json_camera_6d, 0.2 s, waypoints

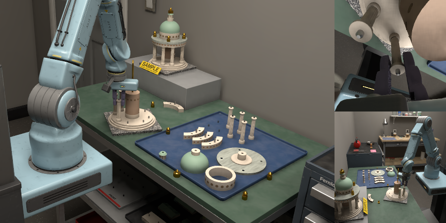R -187 -36 1556, -4 91 40, 100 7 -4, 18. Camera 729, 5 -91 -42
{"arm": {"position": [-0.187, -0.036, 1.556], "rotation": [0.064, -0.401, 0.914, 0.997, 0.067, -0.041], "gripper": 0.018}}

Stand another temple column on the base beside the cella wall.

{"arm": {"position": [-0.187, -0.035, 1.556], "rotation": [0.063, -0.413, 0.908, 0.997, 0.074, -0.035], "gripper": 0.028}}
